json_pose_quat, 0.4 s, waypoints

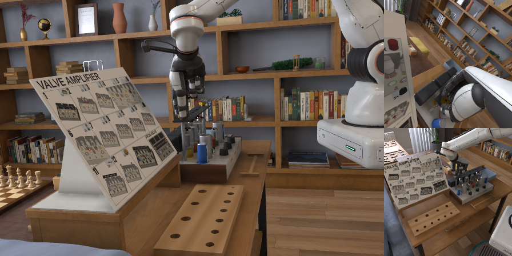R 607 -133 995, 0 0 -100, -4 -100 0, 15, tips 21 46 177, 34 83 177, 9 82 177, -15 61 79, -31 60 72. Base. Camera 700 1028 1178, -10 -98 -20, -99 12 -6
{"arm": {"position": [0.607, -0.133, 0.995], "rotation": [0.001, 1.000, -0.022, 0.003], "gripper": 0.015, "thumb": [0.021, 0.046, 0.177], "index": [0.034, 0.083, 0.177], "middle": [0.009, 0.082, 0.177], "ring": [-0.015, 0.061, 0.079], "little": [-0.031, 0.060, 0.072]}, "base": [0.000, 0.000, 0.000]}

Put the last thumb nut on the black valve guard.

{"arm": {"position": [0.608, -0.133, 0.994], "rotation": [0.000, 0.960, -0.279, 0.000], "gripper": 0.001, "thumb": [0.025, 0.076, 0.166], "index": [0.030, 0.065, 0.170], "middle": [0.009, 0.070, 0.172], "little": [-0.030, 0.059, 0.072]}}
